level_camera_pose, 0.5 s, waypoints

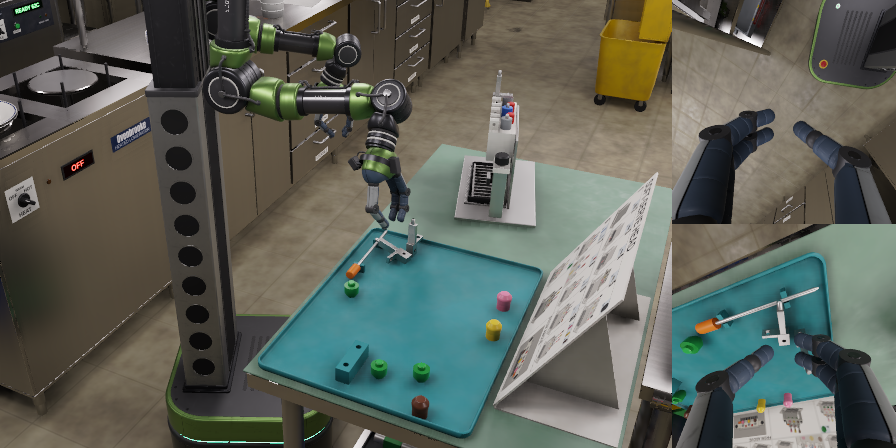R 110 781 1328, 20 97 -16, 64 0 77, 22, tips 0 -20 145, 12 20 147, -12 19 146. L 3 862 1946, 19 98 1, -98 19 -2, 20, tips 0 19 145, 12 -18 147, -12 -18 147. Base. Camera 1772, 0 51 86, 100 0 0
R528695582520597484564500577022t500500500i500500500m500500500 L501715737519598501402519498020t500500500i500500500m500500500 B500500500

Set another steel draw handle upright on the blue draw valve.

R527707583520597486566498575022t500499500 L501715737519598500402519498021
